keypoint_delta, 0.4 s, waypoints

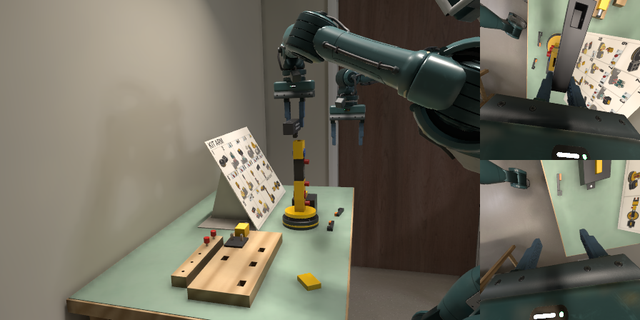R 350 183 1218, 0 100 0, -95 0 31, 74. L 156 100 1075, 0 100 0, -95 0 32, 27. Base. Camera 1164, -1 18 98, 100 5 0

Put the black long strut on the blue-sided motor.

R500500499501499501501499501 L508506485525500491474500508 B500500500
